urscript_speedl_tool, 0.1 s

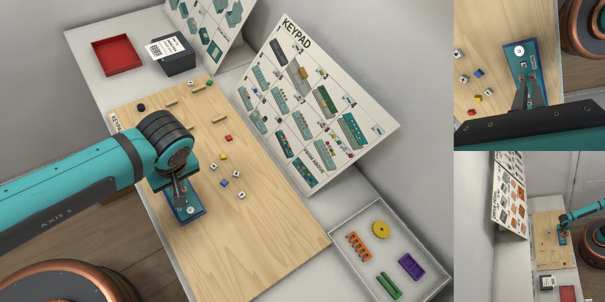R -81 640 248, 0 100 0, -86 0 -52, 9. Camera 721, 6 87 48, 100 -7 0

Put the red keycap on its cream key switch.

speedl(in_tool([-0.095, -0.209, -0.003, 0.00, 0.00, 0.13]), a=5)
rq_move(232)
